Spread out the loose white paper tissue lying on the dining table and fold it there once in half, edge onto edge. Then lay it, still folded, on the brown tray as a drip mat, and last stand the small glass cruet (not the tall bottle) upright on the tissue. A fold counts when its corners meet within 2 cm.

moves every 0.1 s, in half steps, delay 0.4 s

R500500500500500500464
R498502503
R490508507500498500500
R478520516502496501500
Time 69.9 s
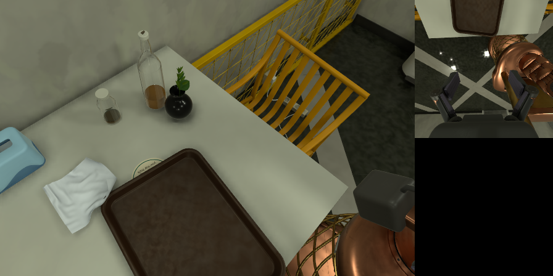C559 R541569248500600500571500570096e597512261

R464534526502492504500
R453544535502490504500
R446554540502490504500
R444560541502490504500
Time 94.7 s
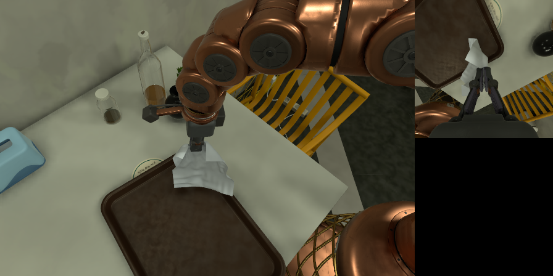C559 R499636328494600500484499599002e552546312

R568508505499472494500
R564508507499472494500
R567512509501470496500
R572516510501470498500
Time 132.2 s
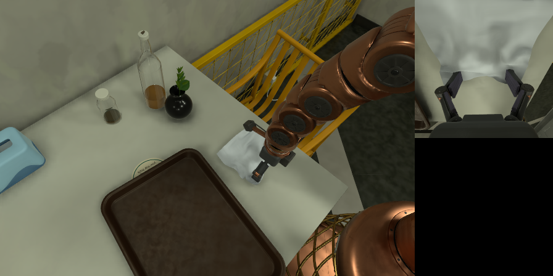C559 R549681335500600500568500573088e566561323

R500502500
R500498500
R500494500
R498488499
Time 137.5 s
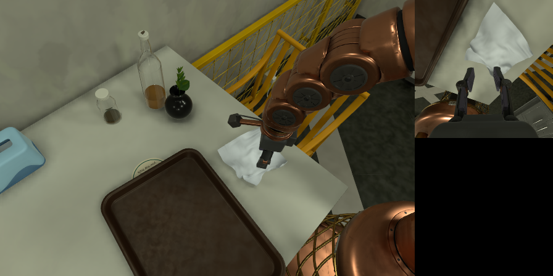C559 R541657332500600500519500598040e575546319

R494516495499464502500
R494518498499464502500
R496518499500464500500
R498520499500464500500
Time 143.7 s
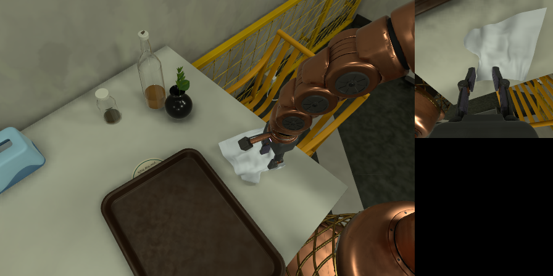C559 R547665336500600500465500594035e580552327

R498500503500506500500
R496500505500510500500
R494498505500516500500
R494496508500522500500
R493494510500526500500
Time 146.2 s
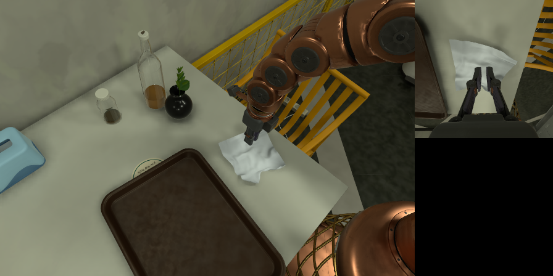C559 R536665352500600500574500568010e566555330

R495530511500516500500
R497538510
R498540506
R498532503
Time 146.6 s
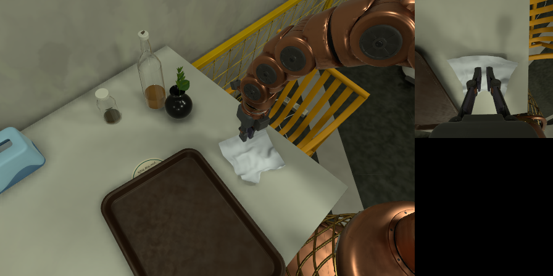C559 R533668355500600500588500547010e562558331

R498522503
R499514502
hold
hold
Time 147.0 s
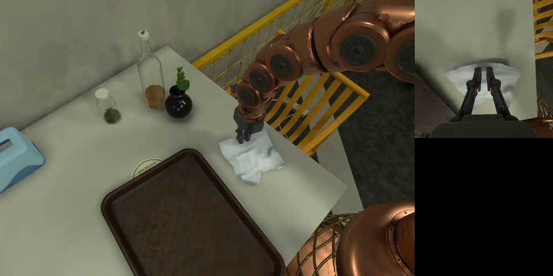C559 R532675357501600499592500540010e559564334

hold
hold
hold
R500508500500502500540
R500508500500502500540
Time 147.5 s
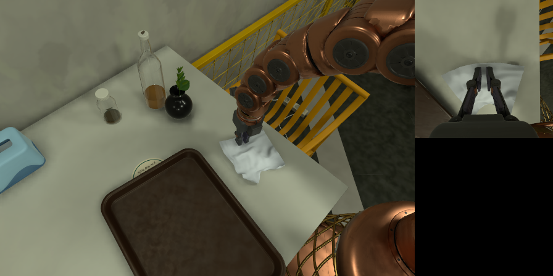C559 R532678357500600500592500540010e558565335

R500508500500500500540
R501508498500500500540
R501506498500500500540
R501504498500500500540
R500504500500500500540
R500502500498500499540
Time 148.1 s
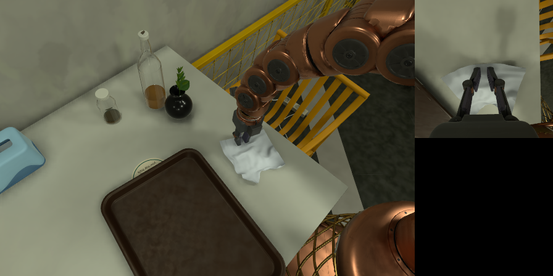C559 R532678357500600500592500540024e558565335

R500500500498500499537
hold
hold
hold
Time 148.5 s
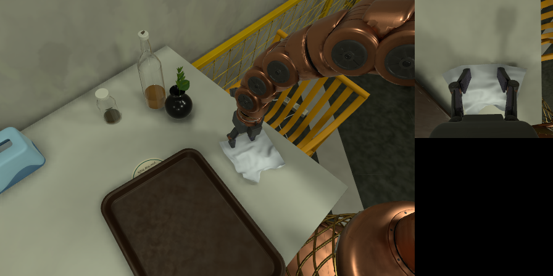C559 R532679357500600500592500540063e558566335

hold
hold
hold
R502502501
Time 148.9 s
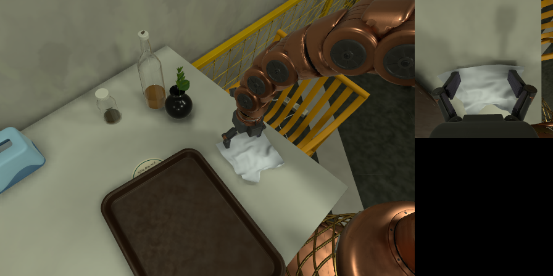C559 R532678357500600500592500540096e558566335

R502504501
R500504500
R500504500
R500506500
R500508500
R501510498
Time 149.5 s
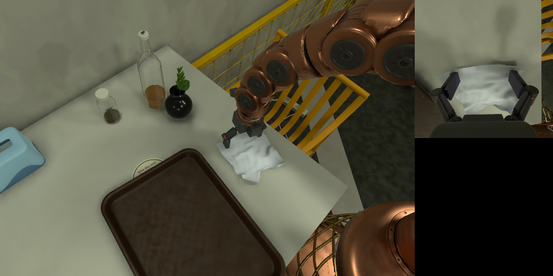C559 R532679357500600500592500540096e558566335

R501510498
R500508500
R498506499
hold
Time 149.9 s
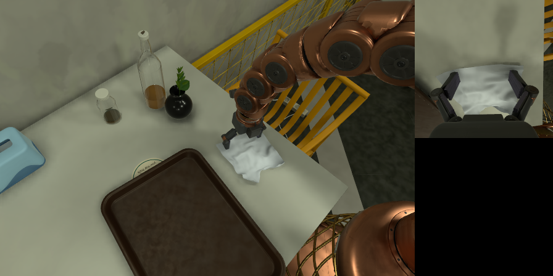C559 R532680357500600500592500540096e557567336

R500504500
hold
hold
R500500500
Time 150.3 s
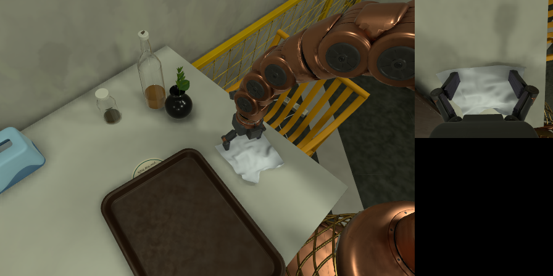C559 R532681357500600500592500540096e557568336

R502494501
R502484501
R501472498
R501462498
R501456498
R500456500
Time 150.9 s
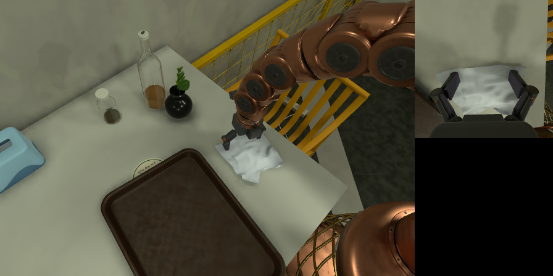C559 R532681357500600500592500540096e557568336

R500456500
R501458498500498500500
R505460496
R507464497500496500500
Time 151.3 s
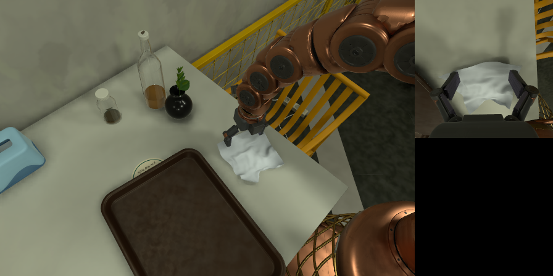C559 R532674357500600500592500540096e560562334

R510464500500492500500
R516464502500490500500
R522464504498492499500
R526466504498492499500
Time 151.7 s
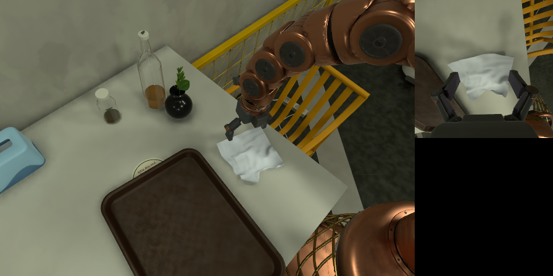C559 R533665356500600500592500540096e563556331

R529468504498490499500
R530472502501492498500
R528478505501494498500
R522484504498494499500
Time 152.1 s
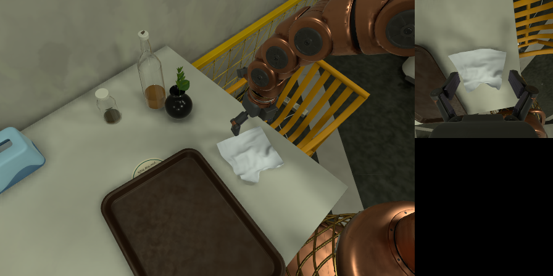C559 R536657357499600500589501546096e568551329

R515492503498496499500
R507496500
hold
hold
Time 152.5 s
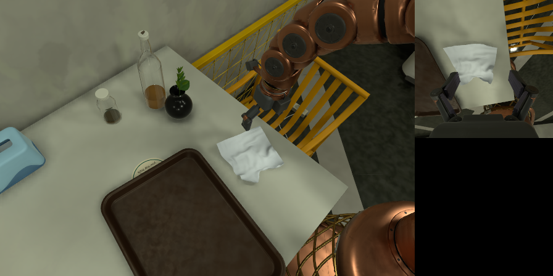C559 R542651357499600501586500551096e575546329

hold
R498500499500498500460
R500500497500494500460
R499500494500488500460
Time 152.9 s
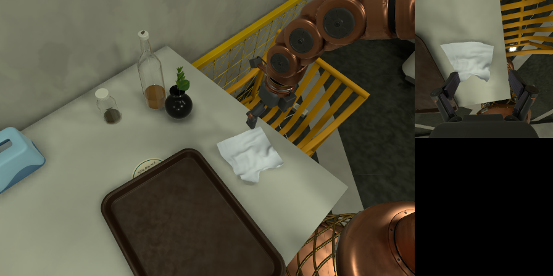C559 R544650358500600500585500552096e577545329

R501502491500482500460
R501504488500476500460
R501504486500472500460
R499504484500466500460
R500506483500464500460
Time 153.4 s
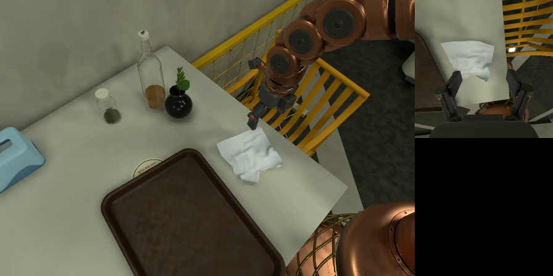C559 R544650357500600500583500556085e577545329

R502508484500464500466
R501508486500462500500
R498510486500462500500
R498512486500462500500
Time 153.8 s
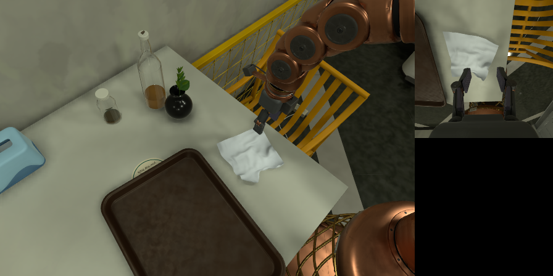C559 R544650354500600500570500572049e577545328

R499516484500462500500
R501516486500462500500
R501518486500462500500
R499520484500464500500
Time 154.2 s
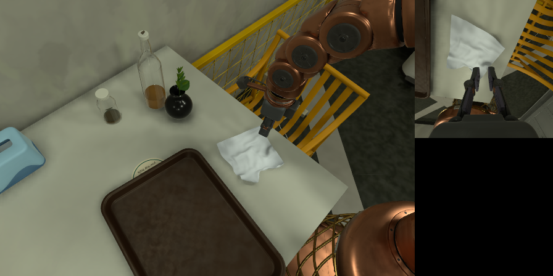C559 R544653351500600500547500588015e578546328

R499522484498464499500
R501522486498462499500
R499522487500462500500
R499524487500462500500
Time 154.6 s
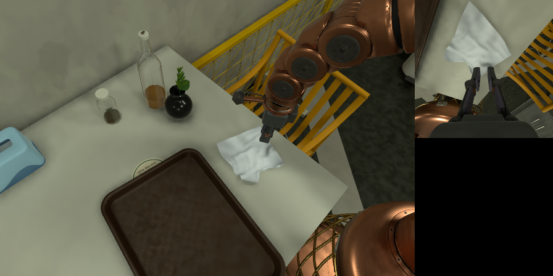C559 R544656348500600501521500598015e578548328

R498524489499462502500
R498526489499464502500
R498528489500466500500
R499532487500468500500
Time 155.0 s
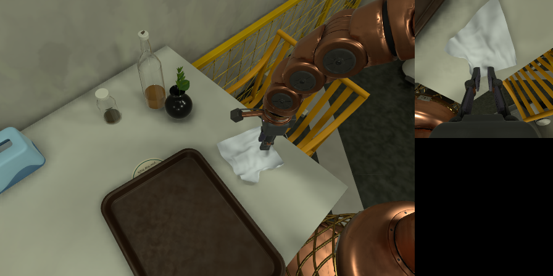C559 R544661345501600500493500600015e577550329

R499536487500480500500
R498540489
R499538492
R499532494
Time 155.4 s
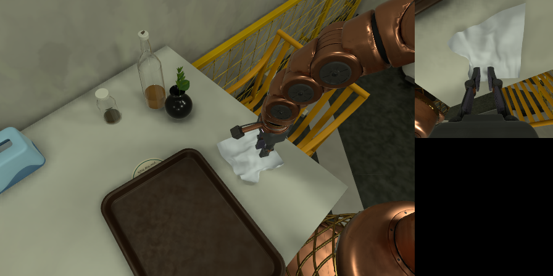C559 R543666342500600500467500594015e576554331

R501522496
R500514497
R500506500
hold
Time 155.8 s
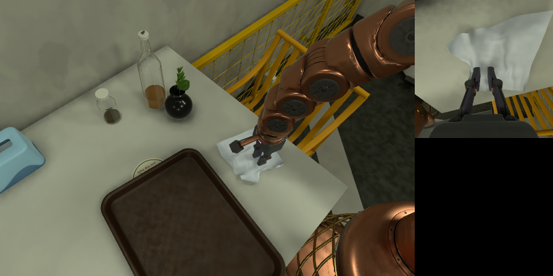C559 R543675340500600500459500591015e572560331

hold
hold
hold
hold
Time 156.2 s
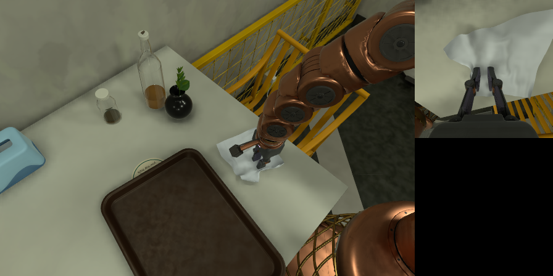C559 R543678339500600500459500591015e570561331

hold
R505506489500500500540
R509506477500500500540
R511508474500500500540
R510508480498500499540
R508510486498500499534
R504510491
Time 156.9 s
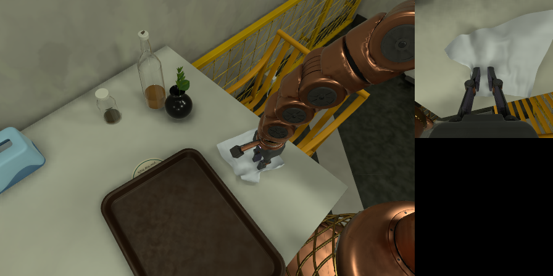C559 R544678338500600500459500591017e570561331

hold
hold
hold
hold
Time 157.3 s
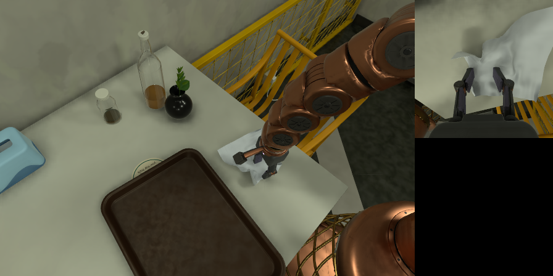C559 R545678334500600501459499591049e570560328

hold
hold
hold
hold
R500496500
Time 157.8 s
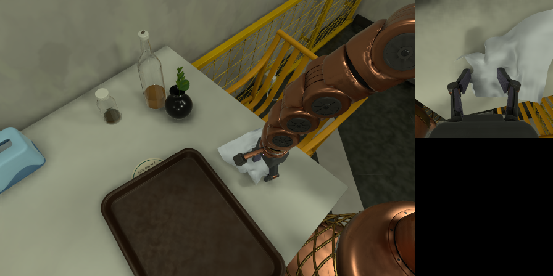C559 R545679334500600500459500591061e570561328

R500488500
R500476500
R502466501
R502460501
R499460502
R500462503e526478504
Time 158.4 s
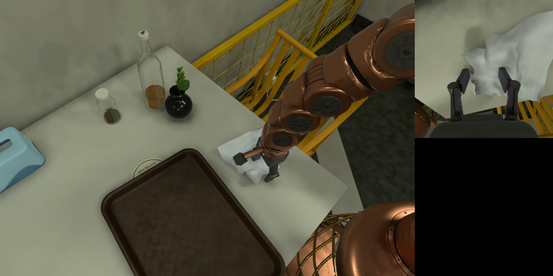C559 R545678334500600500459500591062e571560328

R504462505e528480505
R506464512e528480503
R508466516
R515470521
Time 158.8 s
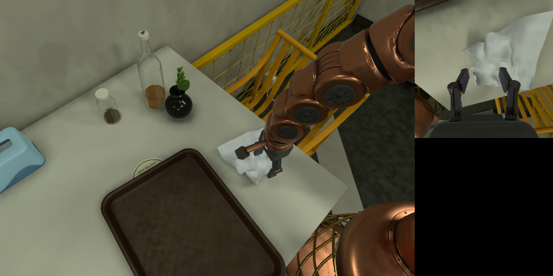C559 R545670334500600500459499591062e575555326

R520476524
R516484522
R511490515
R506494509
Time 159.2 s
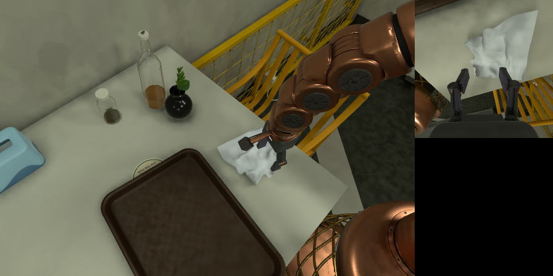C559 R547662336500600500459500591062e581550327

hold
hold
hold
R498512503500496500460
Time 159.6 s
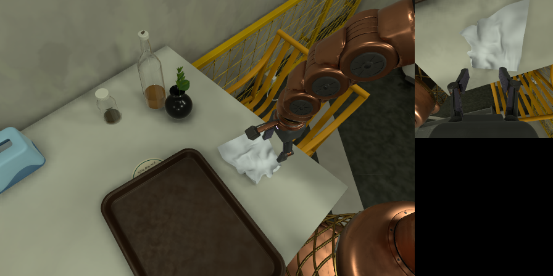C559 R550658340500600500459500591062e586548329

R497522508500494500460
R496534512500490500460
R496542512500488500460
R496548509500490500467
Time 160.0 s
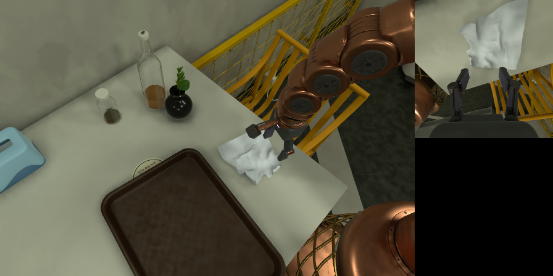C559 R550658341500600500459500591062e587548330

R499546504502492501500
R502546501502494501500
R501546498
R502540497
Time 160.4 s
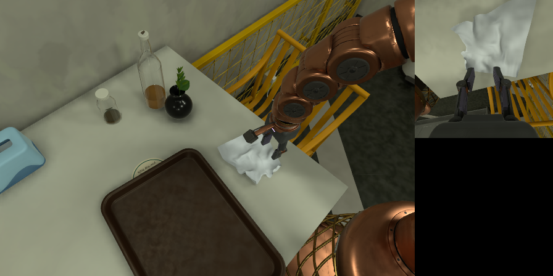C559 R549666343500600500452501588035e583553333

R505526496
R501512498
R501506498
hold
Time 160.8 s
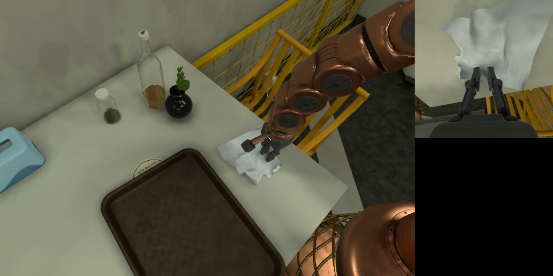C559 R549676343500600500449500586015e578560336

hold
hold
hold
hold
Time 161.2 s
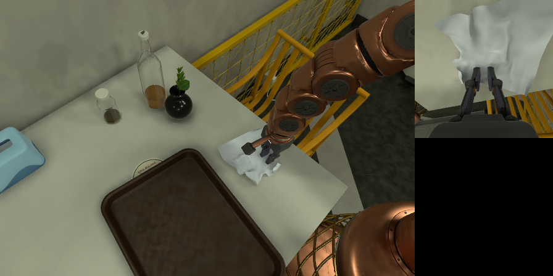C559 R550678343500600500449500586015e577561336

R507506490500500500525
R511506481
R510506483
R506506492
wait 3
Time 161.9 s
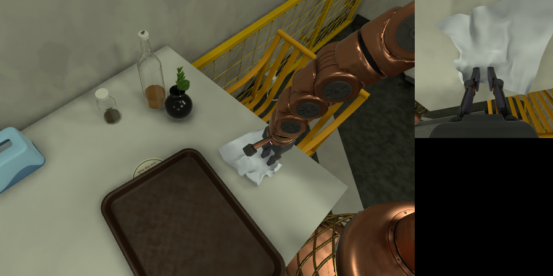C559 R551678342499600501449499586020e577561335

hold
hold
hold
hold
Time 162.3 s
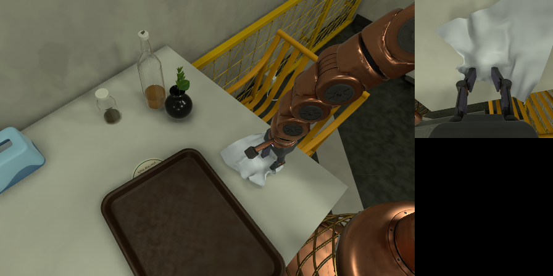C559 R551678341500600500449499586038e577561334

R507506487495500496540
R512508477492500494540
R514512473494500495540
R512514479
R508514489
R504512495
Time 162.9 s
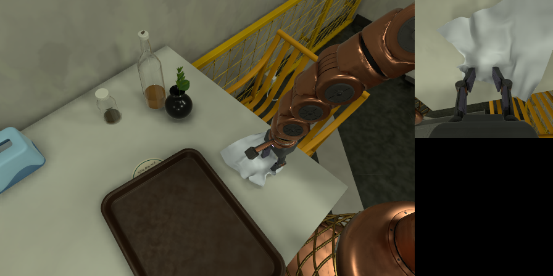C559 R552678339501600499449501586044e578561334

R501508498
hold
hold
hold
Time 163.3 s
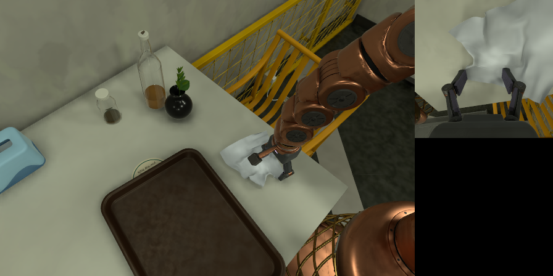C559 R554679336502600498449503586078e577561333

hold
R500496500
R500490500
R500476500
R501466498
R500460500
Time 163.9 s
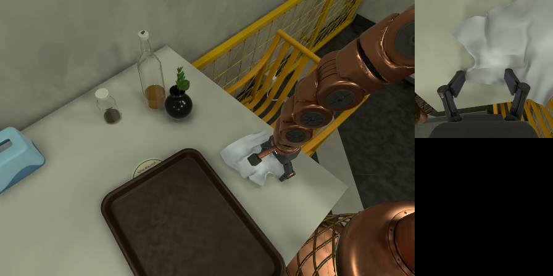C559 R554680336502600497449503586082e577562333

R499460502
R498458503
R498456503
R495458504502504501500
